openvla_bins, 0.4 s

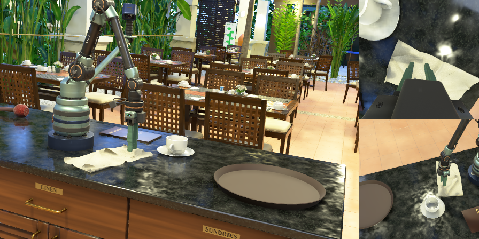R -175 101 1576, -7 98 21, -31 18 -94, 29. Camera 492, 8 -97 -21

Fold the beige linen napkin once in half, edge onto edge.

127 131 129 128 129 128 57
